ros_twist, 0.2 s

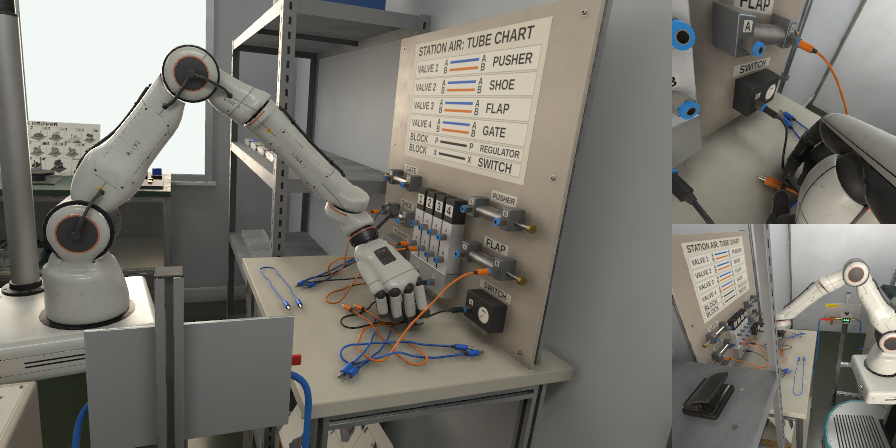R 678 -232 866, 28 1 -96, 5 -100 1, 8, tips 25 45 153, 25 87 155, 9 61 103, -14 57 93, -30 56 83. Base. Camera 74 -988 1311, 46 85 -24, 88 -46 8

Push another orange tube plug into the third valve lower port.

twist: {linear: {x: 0.000, y: -0.002, z: -0.012}, angular: {x: 0.00, y: 0.00, z: 0.00}}
gripper: {position: 0.011}
thumb: {thumb_x: -0.002, thumb_y: -0.006, thumb_z: 0.005}
index: {index_x: -0.002, index_y: 0.015, index_z: 0.006}
middle: {middle_x: 0.000, middle_y: 0.005, middle_z: 0.007}
ring: {ring_x: 0.002, ring_y: 0.000, ring_z: 0.006}
little: {little_x: 0.001, little_y: 0.000, little_z: 0.008}
cmd_vel: {linear: {x: 0.000, y: 0.000}, angular: {z: 0.00}}
